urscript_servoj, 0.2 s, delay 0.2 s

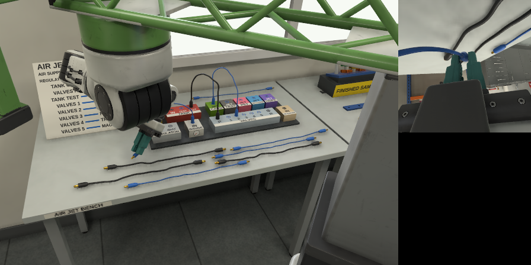R joints 22 79 119 76 -86 -100 -2, 588 -290 57, 13 65 -75, -98 19 -1, 12. Torso joints 487. Base. Camera -5 390 755, 37 -73 -57, -88 -47 2
servoj([0.3893, 1.3718, 2.0832, 1.3352, -1.5010, -1.7530, -0.0414])
rq_move(221)
set_torso([0.487])
set_base([0.000, 0.000, 0.0000])

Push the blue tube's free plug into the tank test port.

servoj([0.3507, 1.4222, 1.8911, 1.3540, -1.4756, -1.5246, 0.0303])
rq_move(255)
set_base([0.000, 0.000, 0.0003])
